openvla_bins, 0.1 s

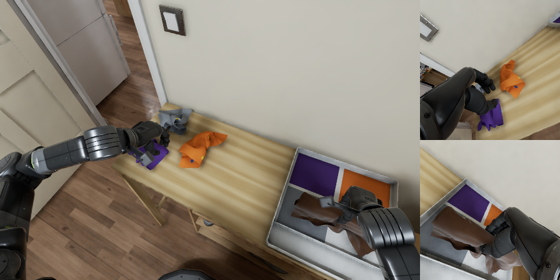R 378 199 652, 5 58 81, 46 -73 50, 23, tips 16 15 126, 22 53 127, 3 53 128, -13 54 121, -28 49 109. L -156 23 723, 12 48 87, -47 80 -37, 19, tips 15 -30 125, 24 -64 125, 6 -64 125, -10 -40 66, -22 -39 59. Base. Camera 1613, -5 -58 -81

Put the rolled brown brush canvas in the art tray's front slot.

126 134 129 128 128 128 20 128 128 128 128 128 128 128 128 128 128 128 128 128 128 128 128 128 128 128 128 128 52 128 128 128 128 128 128 128 128 128 128 128 128 128 128 128 128 128 128
